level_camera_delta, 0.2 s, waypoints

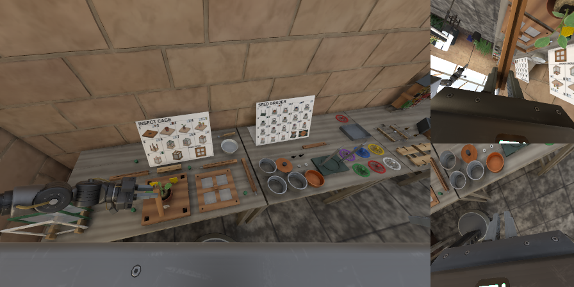R 601 472 82, 0 94 34, 100 0 0, 11. L -242 573 202, 89 42 16, -27 20 94, 21. Base. Head 0 52. Camera 828, 0 79 62, 100 0 0

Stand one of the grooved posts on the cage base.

R500500500 L551505486522504489488 B500500500
